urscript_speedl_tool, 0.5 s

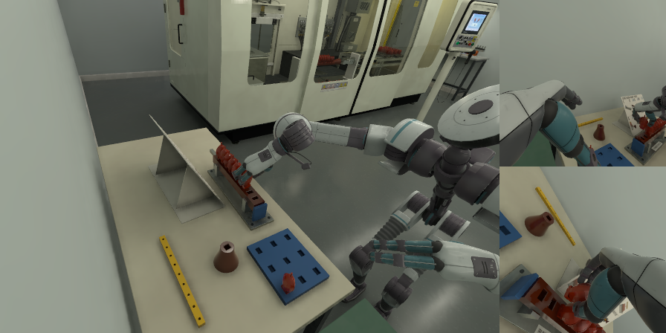R 50 589 759, -26 87 42, -85 -1 -52, 38, tips 21 28 153, 34 86 155, 9 87 154. L 367 447 352, -49 65 58, 87 39 30, 119, tips 21 14 152, 30 -130 154, 6 -130 154. Base. Camera 769, 5 58 81, 100 -9 0

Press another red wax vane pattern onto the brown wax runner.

speedl(in_tool([0.028, -0.047, 0.053, 0.04, 0.04, 0.04]), a=5) # right
rq_move(205) # right
set_thumb([0.000, 0.000, 0.000]) # right
set_index([0.000, 0.000, 0.000]) # right
set_middle([0.000, 0.000, 0.000]) # right
speedl(in_tool([0.000, 0.000, 0.000, 0.00, 0.00, 0.00]), a=5) # left
rq_move(0) # left
set_thumb([0.000, 0.000, 0.000]) # left
set_index([0.000, 0.000, 0.000]) # left
set_middle([0.000, 0.000, 0.000]) # left
set_base([0.000, 0.000, 0.000])
